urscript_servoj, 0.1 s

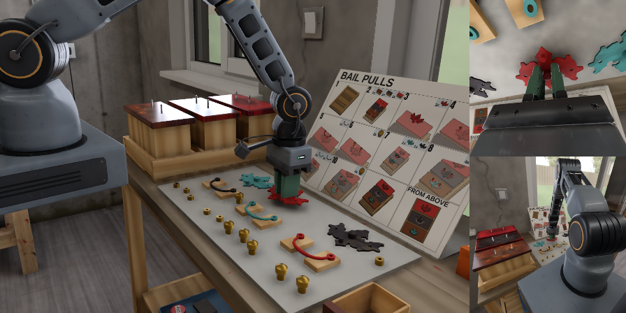R joints 29 51 97 0 32 -16, 478 -227 37, 0 0 -100, 21 98 0, 15. Torso joints 581. Base. Camera -81 -795 376, 56 76 -32, 80 -60 0
servoj([0.4977, 0.8978, 1.6865, 0.0033, 0.5562, -0.2857])
rq_move(215)
set_torso([0.581])
set_base([0.000, 0.000, 0.0000])

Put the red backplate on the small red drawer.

servoj([0.4500, 0.8067, 1.7209, 0.0019, 0.6124, -0.2460])
rq_move(255)
set_base([0.000, 0.000, 0.0001])
